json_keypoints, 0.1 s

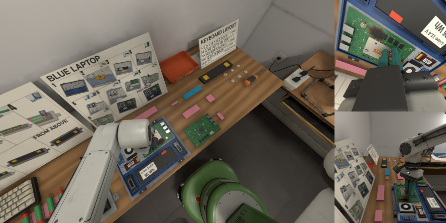R 584 197 44, 0 0 -100, -68 74 0, 12. Base. Head -35 68. Camera 489 162 569, 31 -22 -93, -57 -82 0
{"arm": {"points": [584.3, 196.4, 164.2, 595.3, 184.9, 44.2, 573.4, 208.8, 44.3]}, "base": [0.0, 0.0, 0.000], "head": [-0.610, 1.185]}

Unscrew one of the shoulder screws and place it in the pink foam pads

{"arm": {"points": [585.0, 197.4, 162.9, 588.9, 181.4, 42.9, 580.2, 212.6, 42.9]}, "base": [0.2, 0.0, 0.000]}
